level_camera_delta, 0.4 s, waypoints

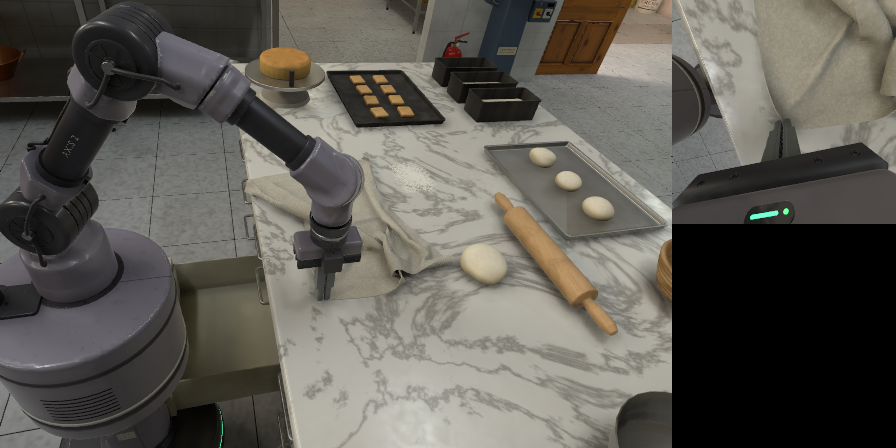R 33 640 541, 0 100 0, 97 0 25, 2. Camera 1533, 6 65 76, 100 -9 0

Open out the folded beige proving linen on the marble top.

R498479496500500500499
